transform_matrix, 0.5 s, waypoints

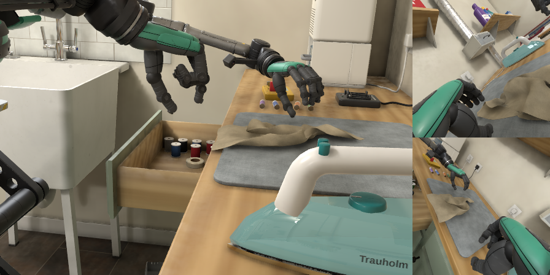R 479 -44 310, 21 14 -97, 79 56 25, 18, tips 15 24 124, 15 69 125, 6 43 74, -10 40 66, -21 39 60. L 674 302 231, 37 -50 -78, -46 64 -62, 47, tips 15 -16 124, 21 -77 125, 4 -77 126, -13 -78 122, -27 -81 109. Camera 607 -720 471, -13 94 -31, 99 15 3
right matrix: -0.572 0.792 0.213 0.479 0.820 0.556 0.137 -0.044 -0.010 0.253 -0.968 0.310; gripper: 0.018; thumb: 0.015 0.024 0.124; index: 0.015 0.069 0.125; middle: 0.006 0.043 0.074; ring: -0.010 0.040 0.066; little: -0.021 0.039 0.060
left matrix: -0.812 -0.455 0.366 0.674 -0.584 0.637 -0.503 0.302 -0.004 -0.622 -0.783 0.231; gripper: 0.047; thumb: 0.015 -0.016 0.124; index: 0.021 -0.077 0.125; middle: 0.004 -0.077 0.126; ring: -0.013 -0.078 0.122; little: -0.027 -0.081 0.109

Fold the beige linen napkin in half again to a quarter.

right matrix: -0.573 0.792 0.212 0.479 0.820 0.556 0.137 -0.045 -0.009 0.253 -0.968 0.310; gripper: 0.017; index: 0.015 0.070 0.125
left matrix: -0.817 -0.423 0.393 0.703 -0.577 0.606 -0.548 0.245 -0.006 -0.674 -0.739 0.216; thumb: 0.014 -0.015 0.124; ring: -0.012 -0.079 0.121; little: -0.028 -0.080 0.110
